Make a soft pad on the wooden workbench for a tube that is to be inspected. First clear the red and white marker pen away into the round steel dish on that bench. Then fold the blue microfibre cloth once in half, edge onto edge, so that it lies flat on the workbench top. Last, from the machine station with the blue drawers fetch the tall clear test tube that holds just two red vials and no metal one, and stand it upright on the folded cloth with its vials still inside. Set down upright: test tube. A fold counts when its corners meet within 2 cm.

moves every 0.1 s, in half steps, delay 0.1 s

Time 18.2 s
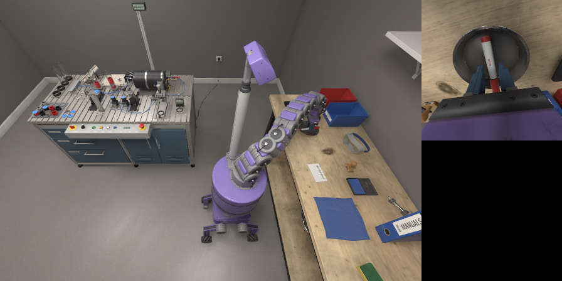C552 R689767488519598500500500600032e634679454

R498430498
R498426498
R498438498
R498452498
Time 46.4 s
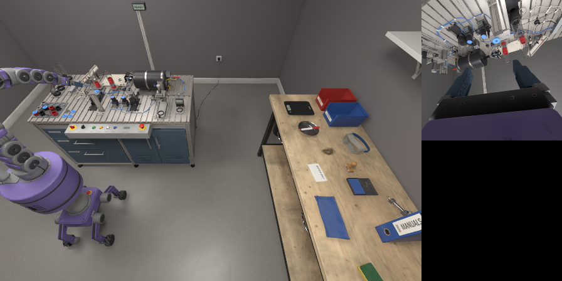C552 R262712537517571569403500524090e239640442

B519503515
B534505527
B546507536
B554509542
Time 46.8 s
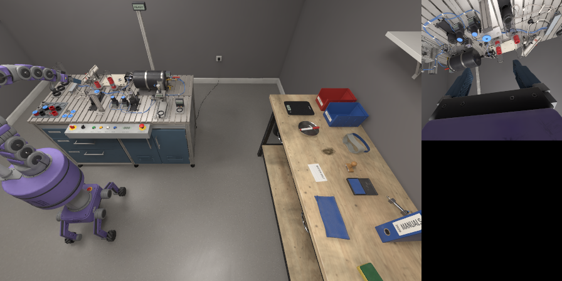C552 R246712556511571570401500515090e233640456

B557509544
B553508542
B545507536
B533505526
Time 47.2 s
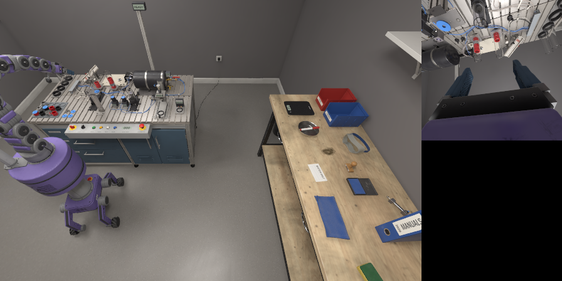C552 R224712576503571570400500505090e220640478

B518502514
hold
hold
hold
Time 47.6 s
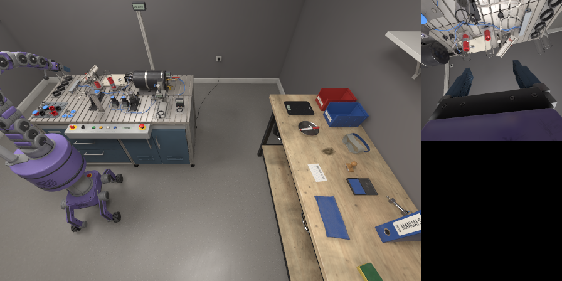C552 R218712580502571571400500502090e217640483

hold
hold
R502498500500500500495
R501510516
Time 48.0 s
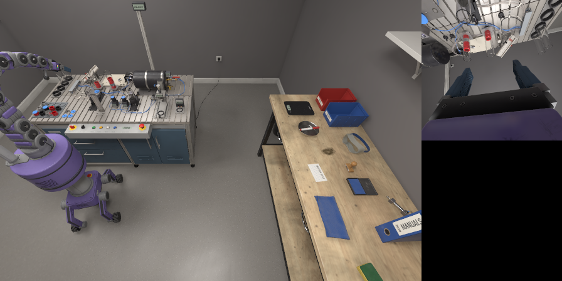C552 R219712581502571571400500502085e217640483

R501522534
R501536556
R502544572
R503550583
